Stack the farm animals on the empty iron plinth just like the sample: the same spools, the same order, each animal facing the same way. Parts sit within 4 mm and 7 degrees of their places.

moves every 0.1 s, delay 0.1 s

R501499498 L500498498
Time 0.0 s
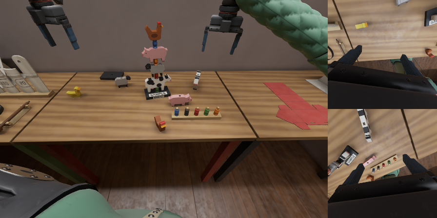C544 R566556389497600501596503471110e650549315 L403547385499600501596501473110e326508283

R501497499 L500497498
R501494499e496497503 L501494498e503492505
R500489499e497492503 L501489498e503487505
R501484498e497488503 L500484498e502483505
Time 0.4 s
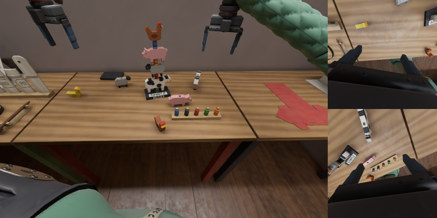C544 R566556389497600501596503471110e650550315 L403547385499600500596501473110e326508283

R501481498e497484503 L500481498e502480505
R501477498e496481503 L500477498e503476505
R500473499e495479504 L501473498e504473505
R500473499e495478504 L501472498e504473505
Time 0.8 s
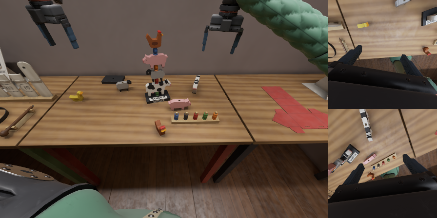C544 R567555389497600501596503471110e650550315 L403546385499600501596501473110e326509283

R501476498e496479503 L500476499e503475505
R501478498e497481503 L500478499e503477505
R501480499e496483503 L501480498e503478505
R500481499e496484503 L501480498e503479505
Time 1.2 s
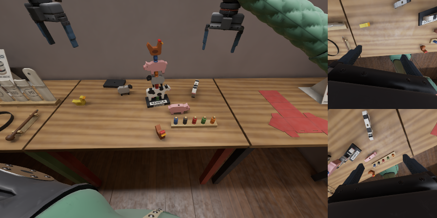C544 R566554389497600501596503471110e650549315 L403545385499600501596501473110e326507283

R500482498e497485503 L500481498e502480506
R501478498e496482503 L500478498e502477505
R501478498e497481503 L501478498e503476505
R501478498e496481503 L501478498e503476505
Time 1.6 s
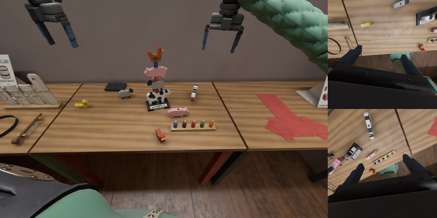C544 R566554389497600501596503471110e650550315 L403545385499600501596501473110e326508283

R501480498e496483503 L501480498e503478506
R501479499e496482503 L500479498e503477505
R500480499e496483503 L500480498e503478505
R500481499e496484504 L500480498e503478506
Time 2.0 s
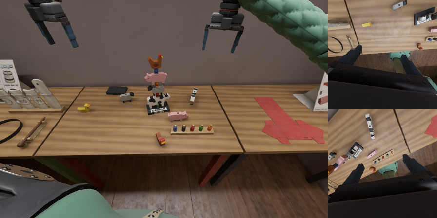C544 R566554389497600501596503471110e650549315 L403545385499600501596501473110e326508283

R501479498e496482503 L501478498e503476506
R501479498e497481503 L501478498e503476506
R501478498e496482503 L501478497e503477506
R501478498e496482504 L500479498e503477505
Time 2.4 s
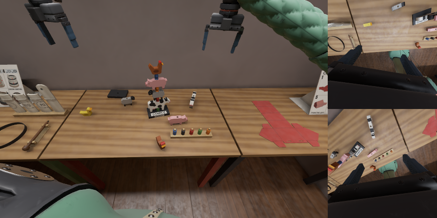C544 R566555389497600501596503471110e650549314 L403545385499600501596501473110e326508283

R501478499e496482504 L500478498e503476505
R501480499e496482504 L500479498e503477506
R500479498e496482503 L501479498e503476506
R501477498e496480503 L501477498e503475506
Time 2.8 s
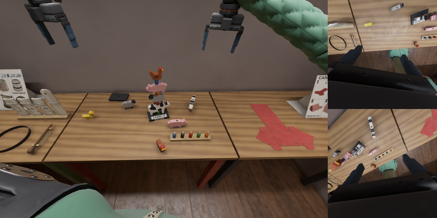C544 R566555389497600501596503471110e650550315 L403545385499600501596501473110e326508282

R501477498e496480503 L500476498e503474506
R501479498e496481503 L500478498e503475506
R501482498e496483503 L501482497e502478506
R501487498e496488503 L501488497e502483506
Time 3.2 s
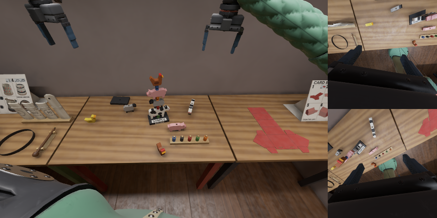C544 R566555389497600501596503471110e650550314 L403546385499600501596501473110e326508283

R500492499e495494504 L500492498
Re495499504 Le504493506
hold
hold
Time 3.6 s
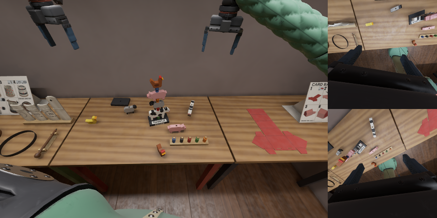C544 R566556389497600501596503471110e650550314 L403547385499600500596501473110e326508283

L501498497
hold
B498499500
R501498498 B488496500
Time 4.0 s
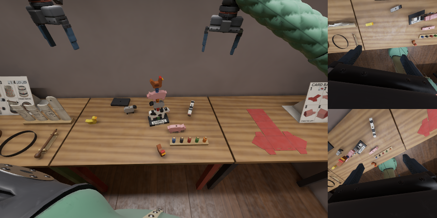C544 R566556389497600501596503471110e650549314 L403547384499600501596501473110e326508282

B474491500
B461487500
B456485500
B457487499
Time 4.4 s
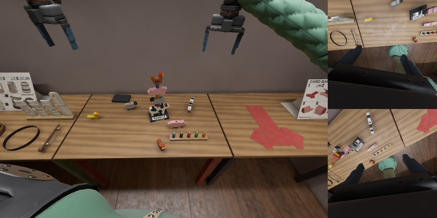C545 R567556386497600501596503471110e652549312 L403547382499600500596501473110e326508280

B465489500
B482494500
hold
hold
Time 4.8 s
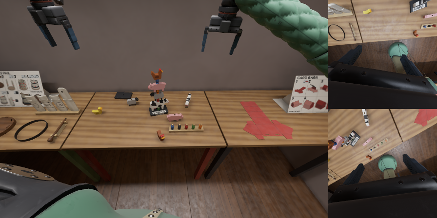C544 R566555392497600502596504471110e649550320 L402546387499600501596502473110e326508288

hold
hold
hold
hold
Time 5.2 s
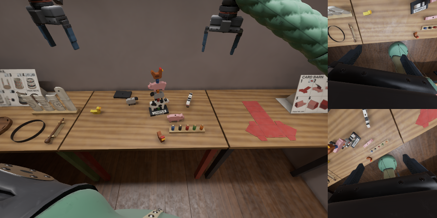C545 R566557388497600501596503471110e650549312 L403548383499600500596501473110e326508280

hold
hold
hold
R500500502 L500500501
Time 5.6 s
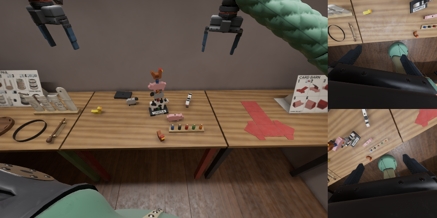C544 R566556390497600501596503471110e650549315 L403547385499600501596501473110e326508284

L501497497
R502496494 L501497494
L500499494
L499502496500500499500
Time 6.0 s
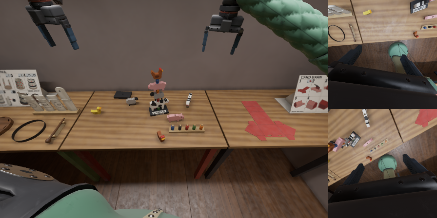C544 R566556388497600501596503471110e650549314 L403547384499600501596501473110e326508282

L498506498
L497509500500499498500
L497511499500499498500
L497513497499500498500e498509504
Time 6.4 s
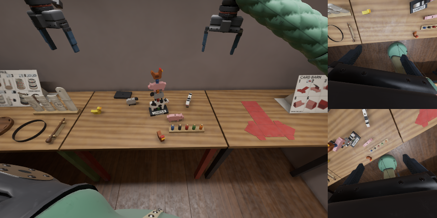C544 R566556389497600501596503471110e650549314 L401551385501600500596499474110e324512282

L498513496499500498500e498509504
L499515496500499497500e498513506
L500517497500500497500e497517507
L500519498499500497500e497521509
